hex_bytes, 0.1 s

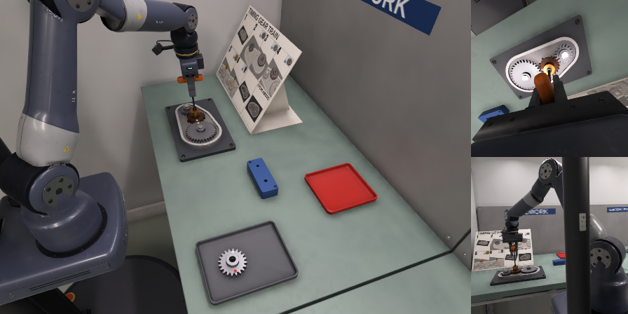R -149 529 854, 0 100 0, -21 0 98, 17. Base. Camera 664, -1 69 72, 100 2 0

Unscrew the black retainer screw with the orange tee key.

7FE7FD8067FF7F6654FF9800800800
